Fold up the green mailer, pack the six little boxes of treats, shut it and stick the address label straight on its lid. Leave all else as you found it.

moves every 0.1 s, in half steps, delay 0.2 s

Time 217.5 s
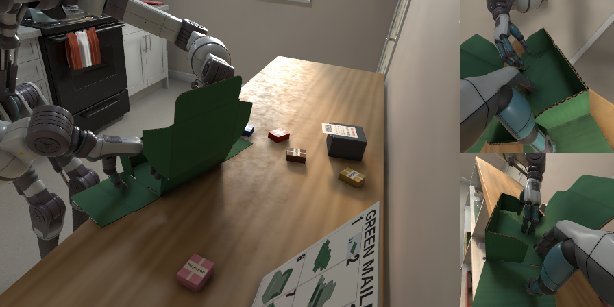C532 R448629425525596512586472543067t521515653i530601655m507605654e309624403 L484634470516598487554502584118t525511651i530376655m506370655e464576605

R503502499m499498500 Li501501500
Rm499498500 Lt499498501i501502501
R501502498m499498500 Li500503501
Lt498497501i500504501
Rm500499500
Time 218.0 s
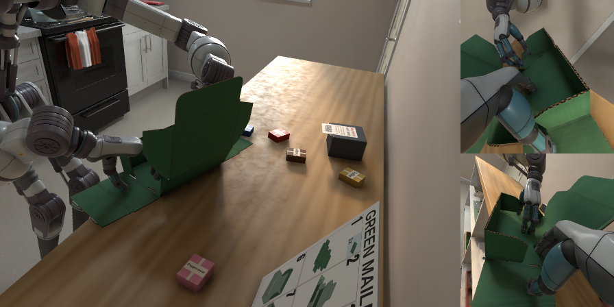C532 R448629425525596512586472542066t521515653i530601655m506602654e309624403 L484634470516598487554502584118t525512651i530376655m506370655e464576604

Li500504501
Li500505501
Lt498497500i500506501
hold
Lt498497500
Li500507502
Lt498497501i500508502
hold
Li500509502
hold
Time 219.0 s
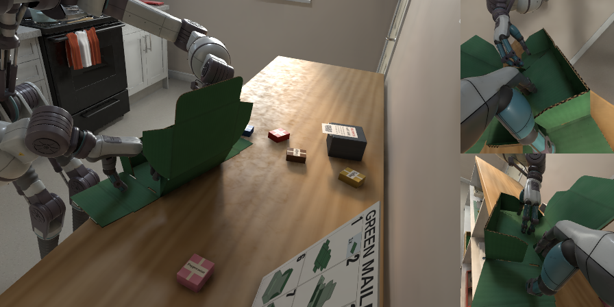C532 R448629425525596512586472542065t521515653i530601655m506601654e309624403 L484634470516598487555502584118t523512651i530378655m506370655e464576604

hold
Lt498496500
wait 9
Lt500498501
Li501507502
Li501507501
hold
Li501505501
Li500506501
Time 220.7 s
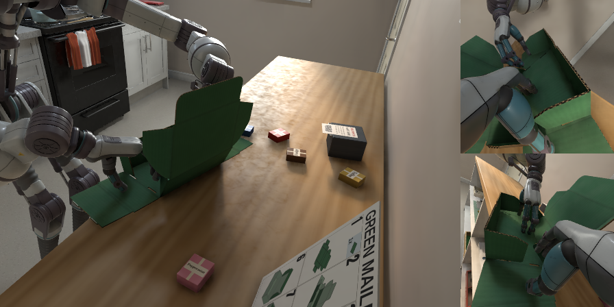C532 R448629425525596512586472542065t521515653i530601655m506601654e309624403 L484634469516598486555503584116t522511651i530379656m506370655e464576604

Rm500501501 Lt500498500
hold
Li500508502
Lt501498500
hold
Rm500500499 Li501507501
hold
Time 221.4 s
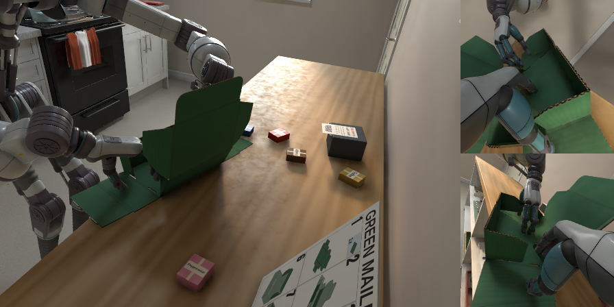C532 R448629425525596512586472542066t521515653i530601655m506601655e309624403 L484634470516598487555503584116t522511651i530378656m506370655e464576604

Li501506501
Li500508502
hold
hold
Lt501498501i500507501
Li500506501
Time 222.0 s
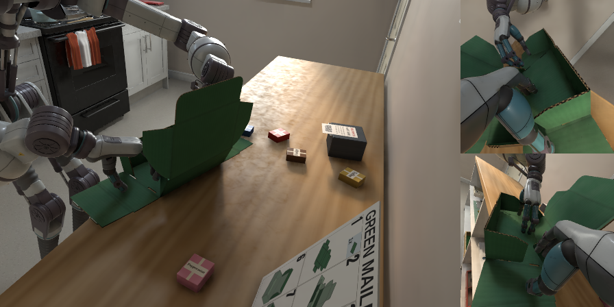C532 R448629425525596512586472542065t521515653i530601655m506601654e309624403 L484634470516598487555503584116t522511651i530378656m506370655e464576604

hold
Lt502498500
Lt502498500
hold
hold
hold
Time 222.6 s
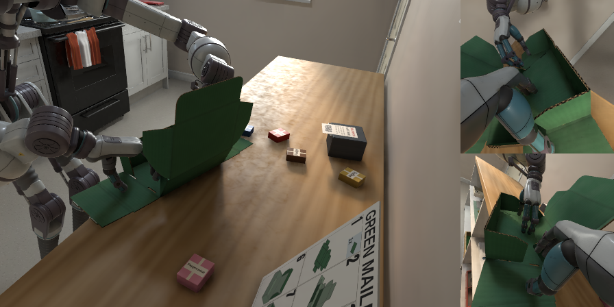C532 R448629425525596512586472542065t521515653i530601655m506601654e309624403 L484634470516598486555503584116t522511651i530378656m506370655e464576604

hold
R493496512492490502500t500496500i500504500m499505501 Lt502498501
R484490525483482502500t500493500i500507500m499510501
R480486528480478503500m500510500
R484486525479476505500m500508500 Lt502498500i500506501
R491488520479476505500m500504500
R499488515479476505500m500501500 Lt503498500i500507501
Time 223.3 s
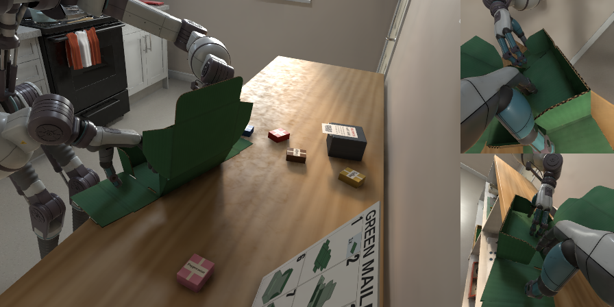C532 R444626430522597502579481558080t521509653i530607655m505611655e310619397 L484634470516598486555503584116t523511651i529378656m506370655e464576604

R511490504478478506500m501497500 Li500508502
R523492492479480505500 Li500509502
R520496493486488504500m500497500
Li500507502
R502502501500500500500 Li500507501
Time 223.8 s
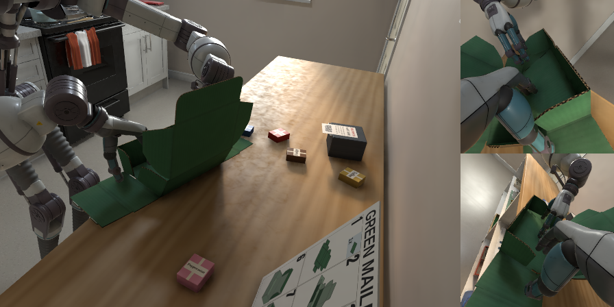C532 R446623430519597488567496574080t521508653i530608655m506610655e320614391 L484634470516598486555503583116t523511651i530378656m506370655e464576604

hold
Li500505501
hold
hold
hold
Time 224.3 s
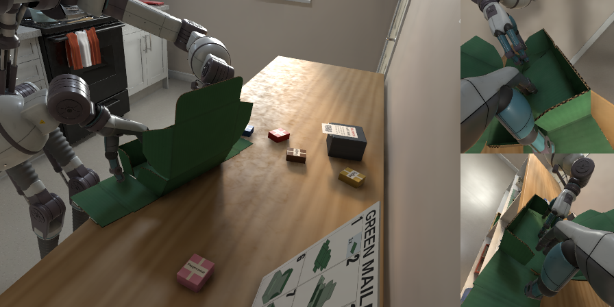C532 R446623431520597488567496574080t521508653i530608655m506609655e320614391 L484634470516598487555502583116t523510651i530379656m506370655e464576604

Li501504501
hold
Li501503500
Li500502500
hold
Li500503501
Li500504501
hold
Li500503501
hold
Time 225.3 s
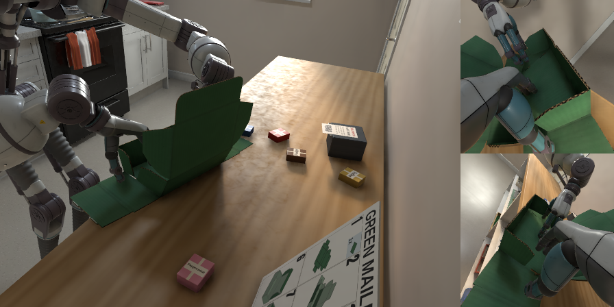C532 R446624431520597488567496574080t521508653i530608655m506609655e320614391 L484634470516598487555502584116t523510651i530378655m506370655e464576604

hold
Li500503500
Li500502500
Li501501500
Li501502501
Li500503501
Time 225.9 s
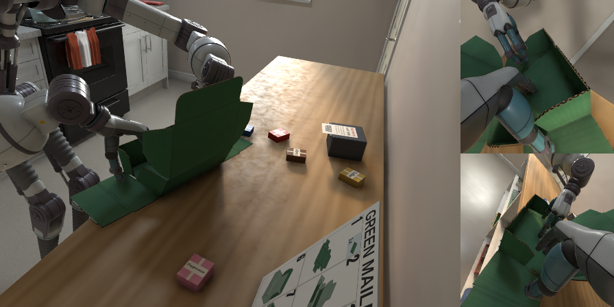C532 R446623431520597488567496574080t521508653i530608655m506609655e320614391 L484634470516598487555502583116t523510651i530378655m506370655e464576604

Li500502500
hold
hold
Li500504501
Li500506502
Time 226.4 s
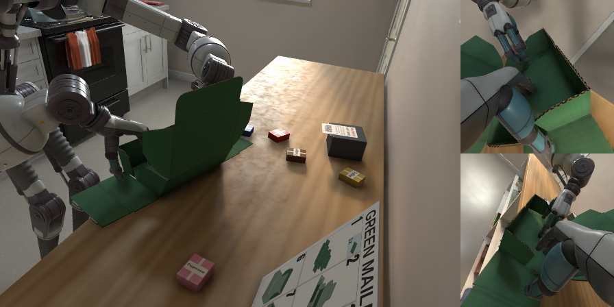C532 R446623431520597488567496574080t521508653i530608655m506609655e320614391 L484634470516598487555502584116t523510651i530377655m506370655e464576604

hold
Li500504501
hold
R504500497t500501500m500499500 Li501503500
R519502490495498502500t500504500i500497500m500495500
R537502482488496500500t500505500
R547502478488496500500i500497500m500495500e547496501
R543504480490500501500t500504500i500496500m500495500 Li500504501
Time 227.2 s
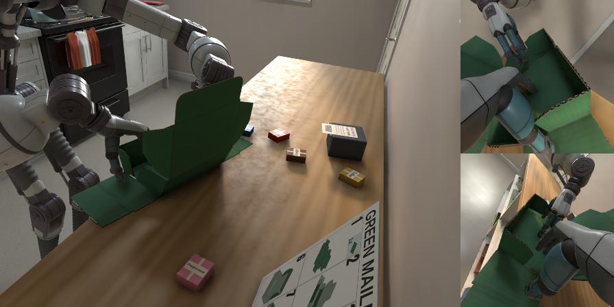C532 R450623429520597484566499575074t521511653i530605655m506605655e325613391 L484634470516598487555502584116t523510651i530378655m506370655e464576604

R527504488t500504500i500496500m500494500 Li500505502
R510502494497500501500t500504500i500496500m500494500 Li500506502
Rt500504500i500496500m500494500
Rt500504500i500495500m500494500
R504502500t500504500i500495500m500494500
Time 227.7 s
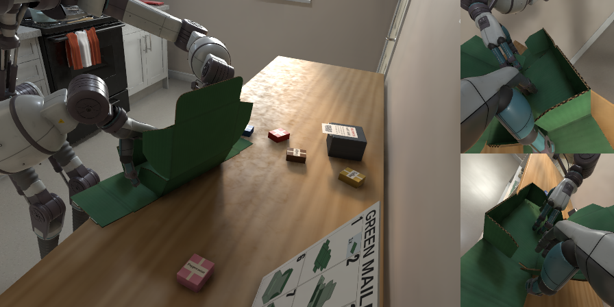C532 R456624426519596480566503575062t522516653i530600655m506597655e331612391 L484634470516598487555502584115t523510651i530378656m506370655e464576604

R506502501t500504500i500494500m500494500 Li500504501
R506502501t500504500i500494500m500494500 Li500503500
R506502501t500504500i500494500m500494500
Rt500504500i500494500m500494500 Li500502500
Rt500504500i500493500m500494500 Li500504501
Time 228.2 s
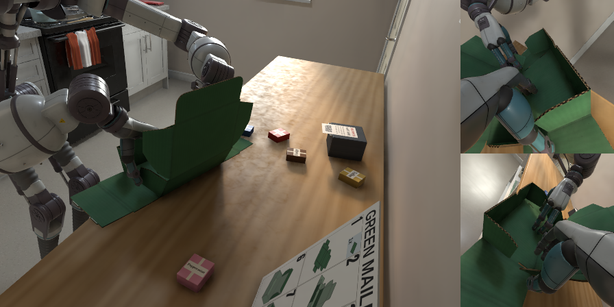C532 R456624426519596480566503575047t522522653i529591655m506588655e331613392 L484634470516598487555502584116t523510651i530378655m506370655e464576604

Rt500505500i500493500m500494500 Li500504501
Rt500505500i500493500m500494500
Rt500505500i500493500m500494500 Li500505502
Rt500505500i500493500m500494500 Li500506502
Rt499506500i500493500m500494500 Li500505501
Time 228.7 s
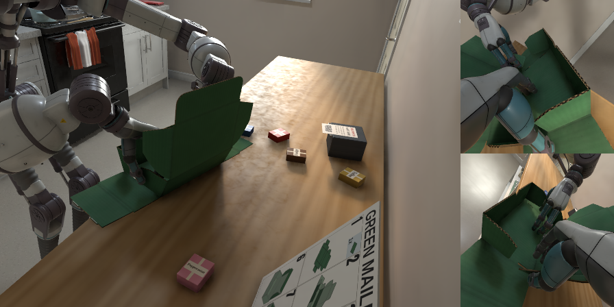C532 R456624426519596480566503575030t522529653i529581655m506578655e332613392 L484634470516598487555502583116t523510651i529378655m506370655e464576604

Rt499506499i500493499m500493499 Li501503500
Rt500506499i500493499m500493499 Li501499499
Rt500505500i500494500m500494500 Li501496499
Rt500504500i500495500m500496500 Li501494498
Rt500504500i500495500 Li501493498
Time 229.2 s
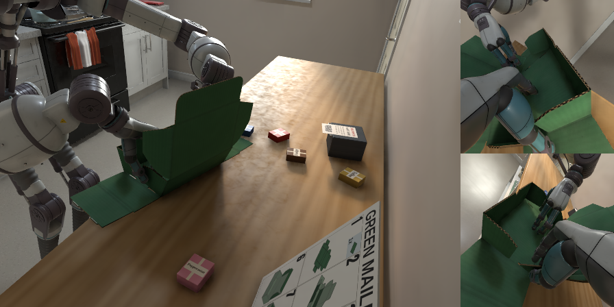C532 R456624426519596480566503575011t521537653i529570654m506567654e332613392 L484634469516598487555502584115t523511651i530381657m506370655e464576604

Rt500505500 Li501492497
Rt500505500 Li501491497
Rt500501500 Li501490497
Rt501512497i500491497m500495498 Li501488496
Rt502524491i499483492m501491495 Li501489496
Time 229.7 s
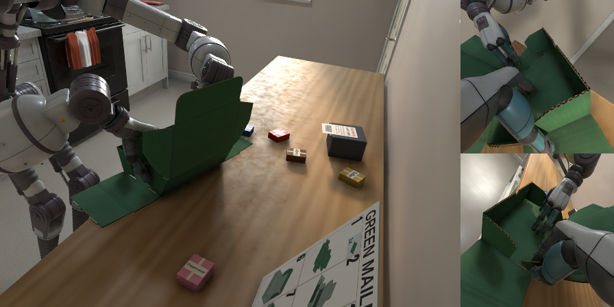C532 R456624426519596480566503575002t522542653i529564655m506565655e332613392 L484634470517598487555502584115t523509651i530378656m506370655e464576604

Rt504532487i499479490m501488494
Rt504530487
Rt504531487i501479490m501488494
hold
hold
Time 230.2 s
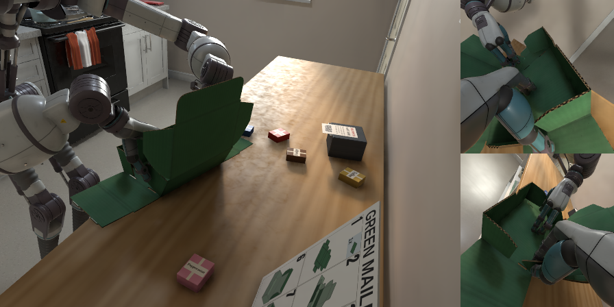C532 R457624426519596480566503575000t522545653i529562654m505563654e332613392 L484634470517598488555500584119t523509651i530369653m506370655e464576604

Li500497499
hold
hold
Li500499500m500499500
Li500501501
Li500503501
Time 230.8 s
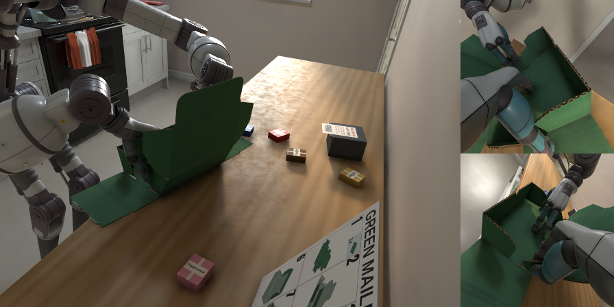C532 R457624426519596480566503575000t521545653i529562654m506563654e332613392 L484634470517598488555500584119t523510651i530366652m506370655e464576604

Li500504501
hold
Lt503499501
Li500499500
hold
Li500498499
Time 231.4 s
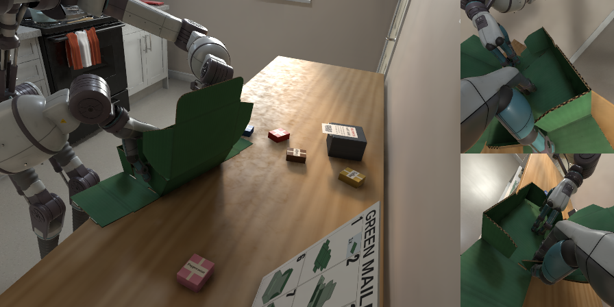C532 R457624426519596480566503575000t521545653i529562654m506563654e331613392 L484634469517598488555501584119t523511651i530372654m506369655e464576604

hold
Li500498499
hold
hold
Li500496499
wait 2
